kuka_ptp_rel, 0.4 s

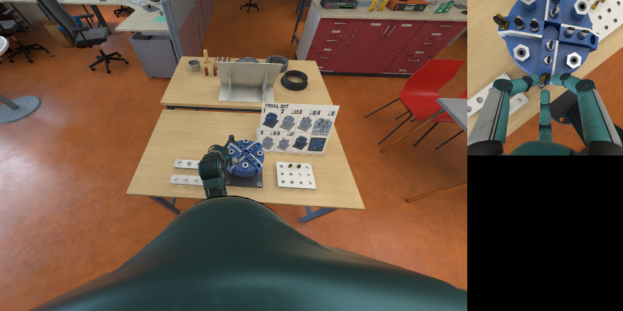R joints -10 -1 133 -14 -80 162, 452 -19 213, 26 -36 -90, -95 -28 -16, 25, tips 0 -21 153, 18 10 152, -18 10 152. Torso joints 724. Camera 98 -6 845, 53 -5 -85, -9 -100 0

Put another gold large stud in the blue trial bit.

PTP_REL {A1 -0.72, A2 0.72, A3 1.08, A4 -0.51, A5 -1.85, A6 0.06}
